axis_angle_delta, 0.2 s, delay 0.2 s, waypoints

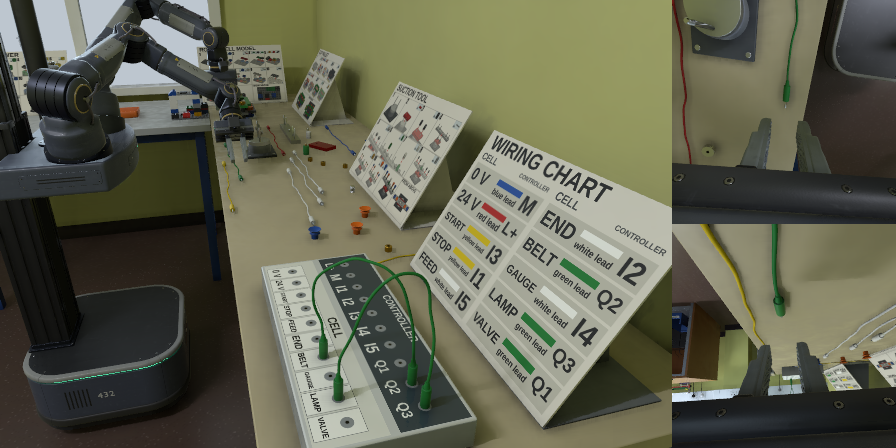R 473 -133 846, 4 -76 -65, 100 5 0, 26. L 455 234 923, 0 -1 -100, -100 -5 0, 26. Base. Camera 393 -1525 1267, 23 88 -42, 97 -26 0

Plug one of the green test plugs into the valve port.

right position: 0.0 0.0 0.0; rotation: -0.87 0.03 0.49 0.5
left position: 0.0 -0.1 0.1
base: 0.0 0.0 0.0
